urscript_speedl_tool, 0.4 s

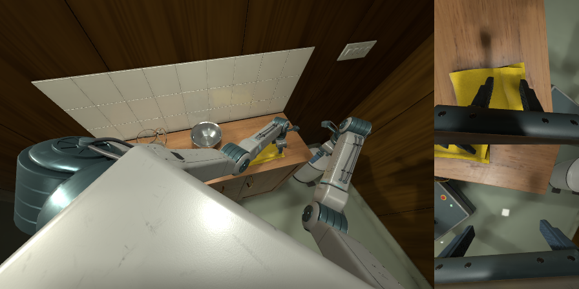R 509 621 350, 0 100 0, 88 0 47, 110. L 376 750 473, 29 95 -8, 3 -9 -100, 43. Camera 1594, 0 83 56, 100 0 0

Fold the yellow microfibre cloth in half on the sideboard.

speedl(in_tool([0.063, -0.018, 0.046, 0.00, 0.00, -0.65]), a=5) # right
rq_move(0) # right
speedl(in_tool([-0.158, 0.014, -0.120, 0.00, 0.16, -0.06]), a=5) # left
rq_move(5) # left
